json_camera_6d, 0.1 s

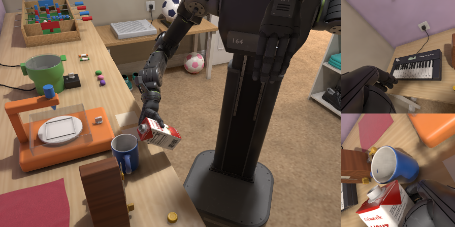R -45 59 823, 49 61 -62, -58 76 29, 49, tips 12 10 105, 18 71 105, 3 72 105, -11 72 102, -23 72 92. L 175 -95 512, -1 80 61, 38 -56 74, 81, tips 13 10 103, 18 -89 104, 3 -90 105, -11 -90 102, -24 -88 86. Camera 644, 1 -80 -60
{"right": {"position": [-0.045, 0.059, 0.823], "rotation": [-0.649, -0.214, -0.730, -0.579, 0.762, 0.292], "gripper": 0.049, "thumb": [0.012, 0.010, 0.105], "index": [0.018, 0.071, 0.105], "middle": [0.003, 0.072, 0.105], "ring": [-0.011, 0.072, 0.102], "little": [-0.023, 0.072, 0.092]}, "left": {"position": [0.175, -0.095, 0.512], "rotation": [-0.926, -0.236, 0.294, 0.377, -0.557, 0.740], "gripper": 0.081, "thumb": [0.013, 0.010, 0.103], "index": [0.018, -0.089, 0.104], "middle": [0.003, -0.090, 0.105], "ring": [-0.011, -0.090, 0.102], "little": [-0.024, -0.088, 0.086]}}

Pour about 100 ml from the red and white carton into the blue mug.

{"right": {"position": [-0.046, 0.058, 0.821], "rotation": [-0.658, -0.196, -0.727, -0.564, 0.768, 0.303], "gripper": 0.035, "thumb": [0.016, 0.041, 0.097], "index": [0.018, 0.052, 0.102], "middle": [0.003, 0.060, 0.103], "ring": [-0.010, 0.068, 0.102], "little": [-0.023, 0.072, 0.092]}, "left": {"position": [0.175, -0.095, 0.512], "rotation": [-0.926, -0.236, 0.294, 0.377, -0.556, 0.741], "gripper": 0.081, "thumb": [0.013, 0.010, 0.103], "index": [0.018, -0.089, 0.104], "middle": [0.003, -0.090, 0.105], "ring": [-0.011, -0.090, 0.102], "little": [-0.024, -0.088, 0.086]}}
